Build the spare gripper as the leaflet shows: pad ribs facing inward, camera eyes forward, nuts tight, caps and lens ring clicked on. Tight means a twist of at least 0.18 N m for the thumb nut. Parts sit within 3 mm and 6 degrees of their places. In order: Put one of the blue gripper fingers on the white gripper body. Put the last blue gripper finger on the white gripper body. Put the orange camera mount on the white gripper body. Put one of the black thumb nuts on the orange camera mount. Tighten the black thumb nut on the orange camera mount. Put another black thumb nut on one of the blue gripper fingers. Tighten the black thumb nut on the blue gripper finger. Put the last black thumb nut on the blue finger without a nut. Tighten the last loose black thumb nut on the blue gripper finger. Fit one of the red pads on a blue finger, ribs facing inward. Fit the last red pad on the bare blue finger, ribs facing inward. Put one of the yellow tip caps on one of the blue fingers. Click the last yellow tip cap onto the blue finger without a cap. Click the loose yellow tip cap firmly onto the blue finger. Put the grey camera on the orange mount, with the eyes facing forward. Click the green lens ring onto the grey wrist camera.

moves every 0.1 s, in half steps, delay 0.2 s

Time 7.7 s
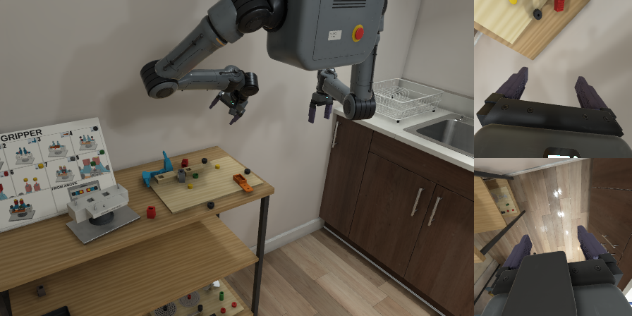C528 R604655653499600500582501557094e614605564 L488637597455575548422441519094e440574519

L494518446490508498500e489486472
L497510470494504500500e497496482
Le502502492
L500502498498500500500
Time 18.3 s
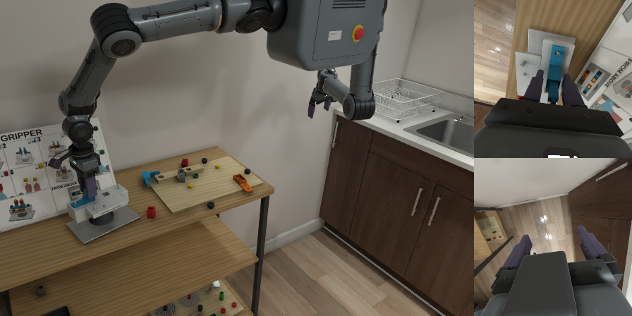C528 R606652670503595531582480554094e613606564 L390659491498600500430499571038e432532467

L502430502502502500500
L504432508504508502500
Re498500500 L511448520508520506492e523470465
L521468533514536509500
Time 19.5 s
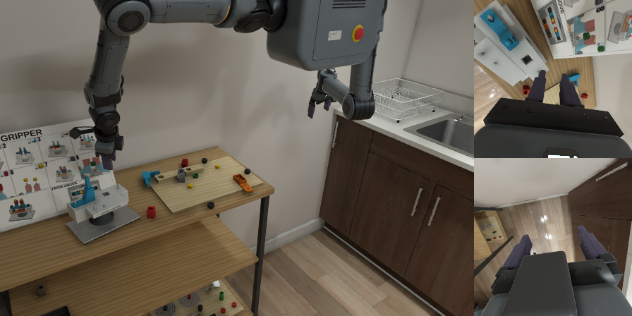C528 R606653670502595531582480554094e613606564 L404648513482588543517459590030e439521455

L542566562518556555500
L540570556518554557500
L540572552516548557500e495628578
L540574552514540557500
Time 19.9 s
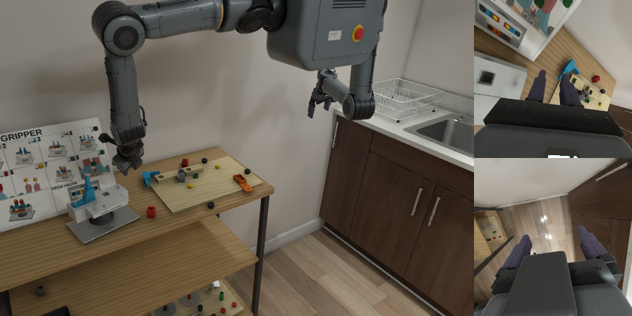C528 R606652670503595531582480554094e613606564 L413661528475571565568465564030e433541468

L536566549512532550500
L533552535509524538500
L519532521505516526500
L510516510503508514500
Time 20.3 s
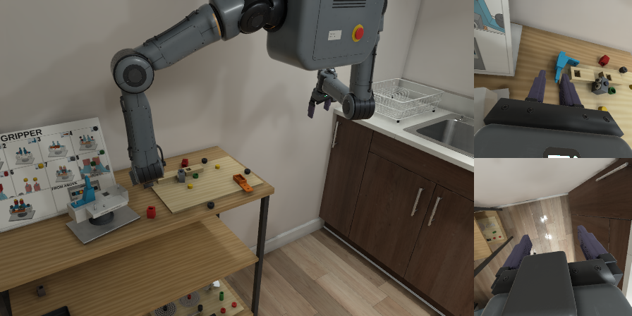C528 R606652670503595531582480554094e613605564 L420676538471553580592492538030e439567481

L502506504
hold
hold
hold
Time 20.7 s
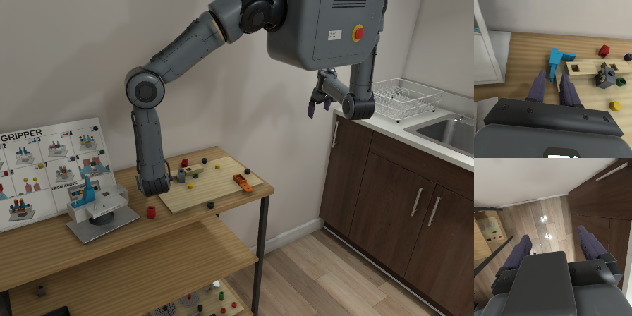C528 R606652670503595531582480554094e613605564 L422679541471549582594500533030e441571483

L498504504
L496508512
L493514526
L489520534500498500500
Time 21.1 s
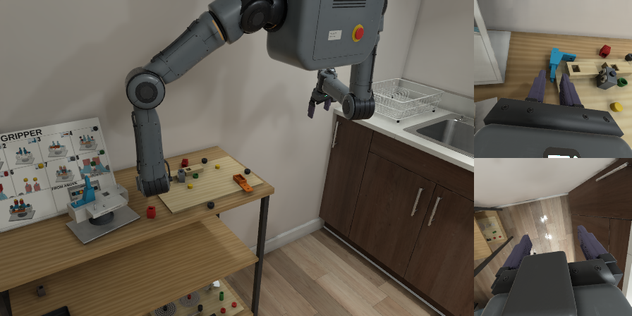C528 R606653670502595531582480554094e613605564 L422680542471549582594500533030e442572484

L489520532
L491516524
L493510514
L496506508
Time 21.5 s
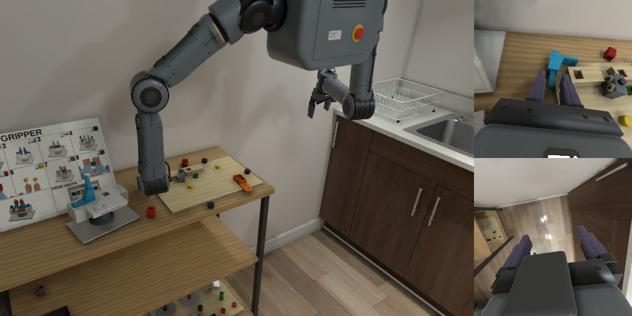C528 R606652670503595531582480554094e613605564 L420684549470549582594500534030e443576488

hold
hold
L500500500500500500470
hold
hold
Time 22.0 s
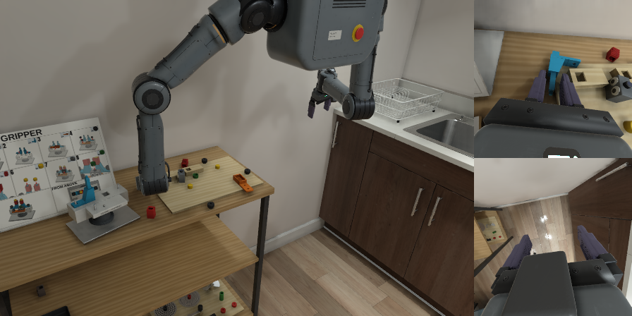C528 R606653670502595531582480554094e613605564 L419685550470549582594500534030e444576488

hold
hold
hold
hold
hold
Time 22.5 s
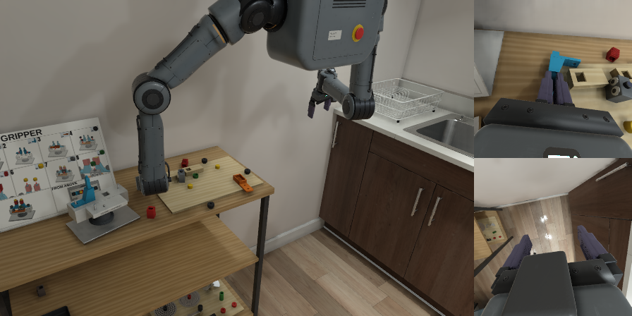C528 R606652670502595531582480554094e613605564 L419685550470549582594500534009e444576489

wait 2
L500494500
L500484500
L500466500
L502448498
L500432494498500498500
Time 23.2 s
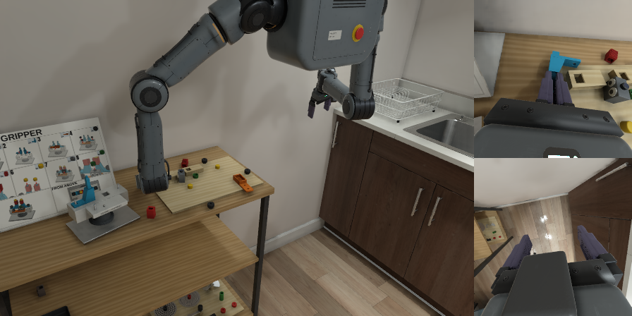C528 R606652670503595531582480554094e613605564 L419681550470549582594500534009e441572487

L496422490494500494500e457410466
L485418479485500485500
L481422465475498477500
L478434455467498469500
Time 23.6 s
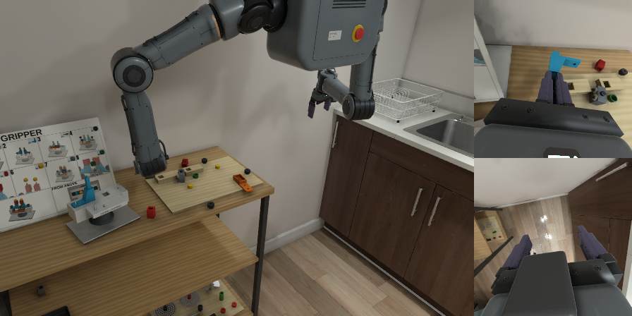C528 R606652670502595531582480554094e613606564 L418664547472556578594497535009e432552478

L478448453463496465500
L476454449461494464500
L474458445457494464500
L470462441453494464500
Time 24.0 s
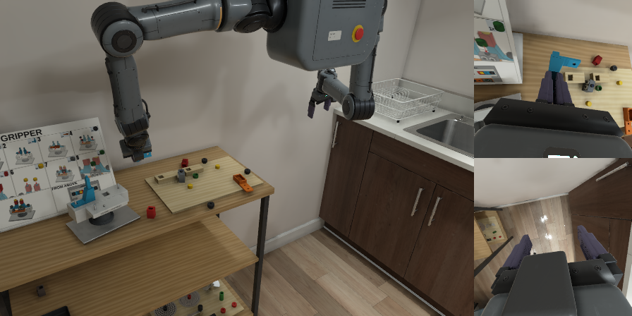C528 R606653670502595531582480554094e613606564 L413651535489582555589484542009e434529462

L465466435447490464500
L463470427441488464500
L465472423439486464500
L463482419433486467500
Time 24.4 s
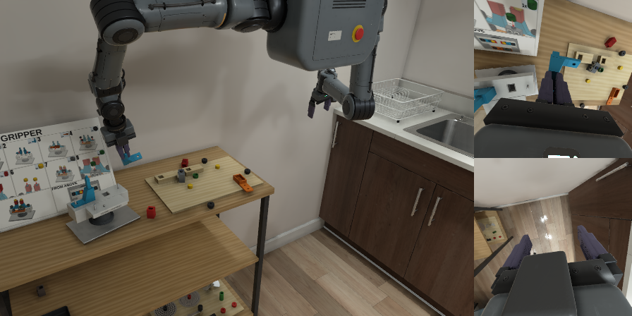C528 R606653670502595531582480554094e613606564 L407644522508597523582480553009e434526462

L463492419431486467500e445542630
L469502435439488472500e456534644
L474508453451490482500e471534635
L483516471468494491500e488536597
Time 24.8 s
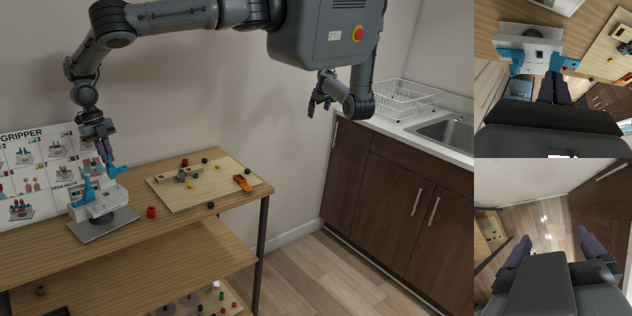C528 R606652670503595531582480554094e613606564 L399642505531593479572491568009e425533486

L491520486484498497500e498526556
L496518494
L498514500
L500508500
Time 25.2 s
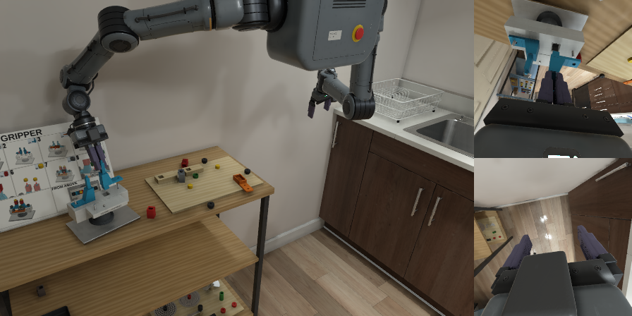C528 R606652670503595531582480554094e613606564 L397646501536587467570498571009e423539501

L500506500
hold
hold
hold
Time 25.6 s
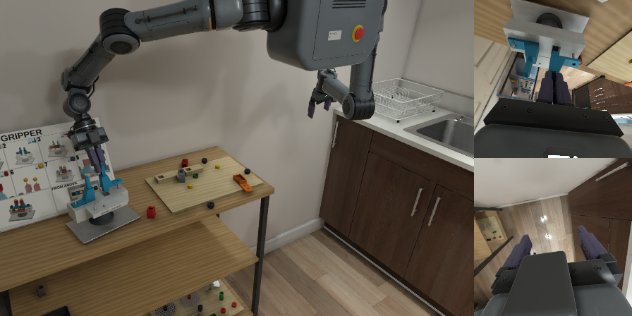C528 R606653670502595531582480554094e613606564 L397647501536587467570498571009e423540501

L498500500
L498504500
L498510500498500500500
L500514502
L500516502
L498518500
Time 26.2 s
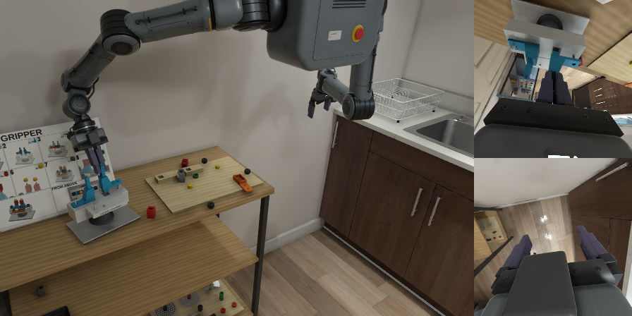C528 R606653670502595531582480554094e613606564 L397649501536587466570499571009e424542503

L498518500
L500516500
L500512500
L500508500
